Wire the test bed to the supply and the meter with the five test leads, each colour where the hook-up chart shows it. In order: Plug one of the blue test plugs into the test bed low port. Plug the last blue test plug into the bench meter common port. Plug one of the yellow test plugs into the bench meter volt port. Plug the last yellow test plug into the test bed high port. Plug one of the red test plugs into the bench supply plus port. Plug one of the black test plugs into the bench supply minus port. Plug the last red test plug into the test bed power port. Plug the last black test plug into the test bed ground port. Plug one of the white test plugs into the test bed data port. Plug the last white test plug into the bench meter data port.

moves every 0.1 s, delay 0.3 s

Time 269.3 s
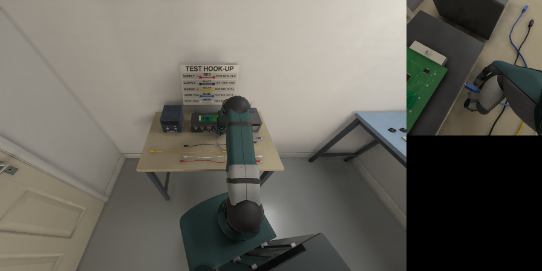C550 R523704427441574532578562500011t517529607i517565608m506543574e530582348 E480550

Ri501494500
Ri500494500
Ri500495500
Ri501494500
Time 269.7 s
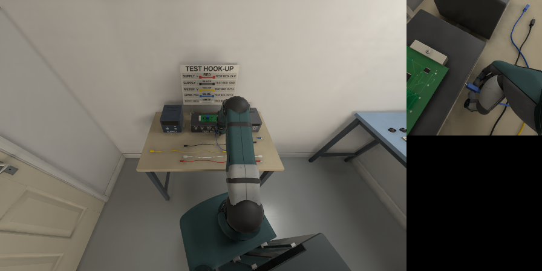C550 R523704427441574532578562500009t517528607i518561608m506543574e530582348 E480550

Ri501494500
Rt500502499i500499498m500500499
Rt500504498i500499497m500500497
hold
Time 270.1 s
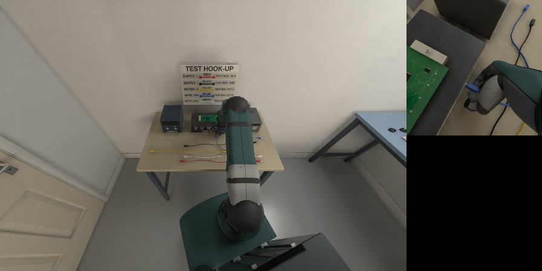C550 R523704427441574532578562500005t517529607i519554609m506543574e530582348 E480550

Rt500504499i500498500m500500497
Ri500498500m500500497
Rt501503499m500500497
Rm500500497
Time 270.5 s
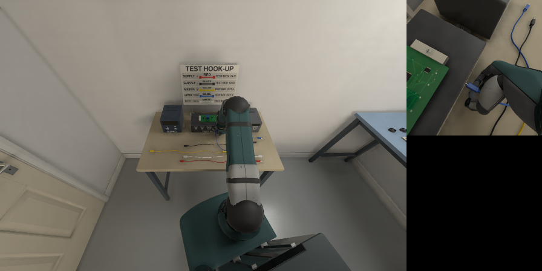C550 R523704427441574532578562500003t517531606i519553606m507544572e530582348 E480550

Rt501502498m500500497
Rm500500497
Rm500500497
hold
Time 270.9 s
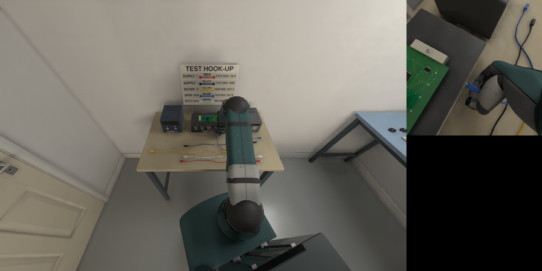C550 R523704427441574532578562500000t517533607i519551606m507545568e530582348 E480550

R501499500m500499498
R500500500
hold
Rt500503499i500498500
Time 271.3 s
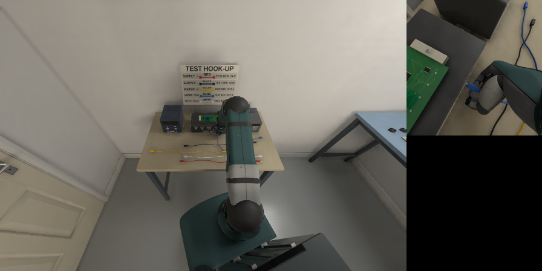C550 R523704427441574532578562500000t517533606i519551606m507545565e530582348 E480550

hold
Rt500504499
Rt501504498i501497499m500500501
Rt501509495i501493496m500500502
